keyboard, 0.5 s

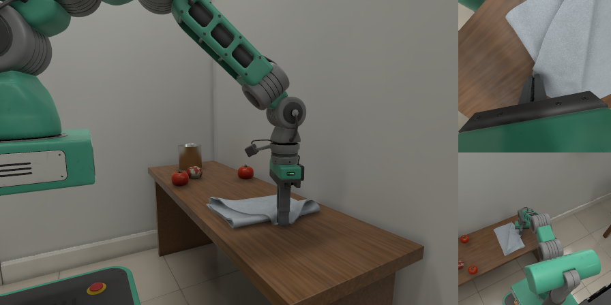R 131 273 626, 0 100 0, -6 0 100, 3. Camera 288, 0 17 99, 100 1 0

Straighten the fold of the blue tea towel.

> d5 r59 w30 e4 x3
